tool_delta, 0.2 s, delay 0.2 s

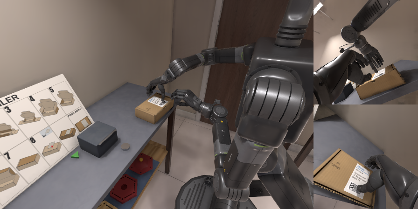R 1 480 817, -4 100 3, -84 -5 54, 74, tips 15 2 124, 21 92 125, 4 92 125, -12 92 122, -28 93 108. L 108 455 748, -75 45 48, 40 89 -22, 28, tips 15 -26 124, 21 -68 126, 4 -68 125, -13 -69 122, -27 -71 109. Base. Camera 1364, 1 55 84, 100 -1 0

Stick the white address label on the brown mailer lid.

R501511506514501500522t500486499i500513500m500514500r500515500l500511494 L500500500t500500500i500500500m500500500r500501500l500500500 B500500500
